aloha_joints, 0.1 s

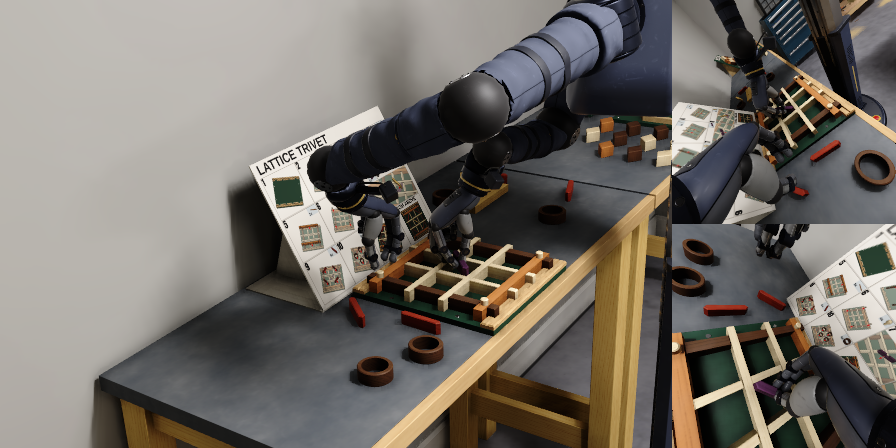R joints 17 5 -71 102 -3 -84 55, 321 106 53, -17 0 -98, 93 32 -16, 1, tips 15 39 124, 24 54 126, 7 56 125, -10 41 65, -21 39 58. L joints 74 66 -103 92 123 -64 -101, 413 308 142, 0 0 -100, 37 93 0, 23, tips 15 -28 124, 24 -66 126, 6 -66 126, -10 -40 66, -21 -39 59. Torso joints 885. Base. Camera -2 1783 866, 29 -87 -39, -95 -29 -6
[1.296, 1.145, -1.797, 1.612, 2.147, -1.124, -1.768, 0.24, 0.015, -0.028, 0.124, 0.024, -0.066, 0.126, 0.006, -0.066, 0.126, -0.010, -0.040, 0.066, -0.021, -0.039, 0.059, 0.293, 0.086, -1.235, 1.788, -0.049, -1.473, 0.955, 0.01, 0.015, 0.039, 0.124, 0.024, 0.054, 0.126, 0.007, 0.056, 0.125, -0.010, 0.041, 0.065, -0.021, 0.039, 0.058, 0.885, 0.000, 0.000, 0.000]

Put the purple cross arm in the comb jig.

[1.296, 1.145, -1.797, 1.612, 2.147, -1.124, -1.768, 0.25, 0.015, -0.027, 0.124, 0.024, -0.066, 0.126, 0.006, -0.067, 0.126, -0.010, -0.041, 0.066, -0.021, -0.039, 0.058, 0.291, 0.088, -1.235, 1.780, -0.051, -1.463, 0.955, 0.00, 0.015, 0.041, 0.123, 0.024, 0.053, 0.125, 0.007, 0.056, 0.125, -0.010, 0.041, 0.065, -0.021, 0.039, 0.058, 0.886, 0.000, 0.000, 0.000]
